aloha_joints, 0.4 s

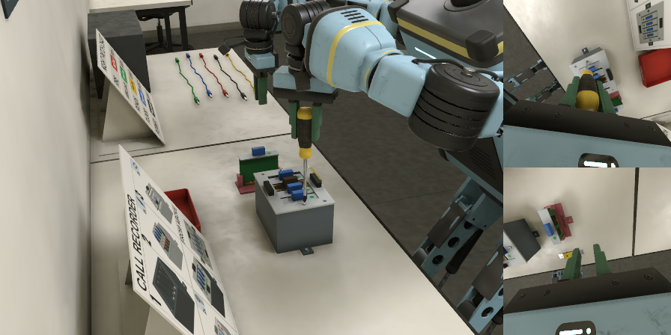R joints 121 58 -88 112 -84 96 -127, 463 -289 199, -1 0 -100, 1 -100 0, 24. L joints 126 25 -83 98 -79 100 -53, 476 82 265, 0 0 -100, 79 -61 0, 29. Torso joints 419. Base. Camera 794 965 702, -20 -85 -48, -97 25 -4
[2.197, 0.436, -1.440, 1.711, -1.373, 1.748, -0.919, 0.26, 2.116, 1.014, -1.528, 1.947, -1.466, 1.673, -2.208, 0.22, 0.419, 0.000, 0.000, 0.000]

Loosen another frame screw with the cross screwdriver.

[2.186, 0.428, -1.428, 1.699, -1.376, 1.765, -1.655, 0.00, 2.114, 1.014, -1.528, 1.947, -1.467, 1.671, -2.208, 0.22, 0.420, 0.000, 0.000, 0.000]
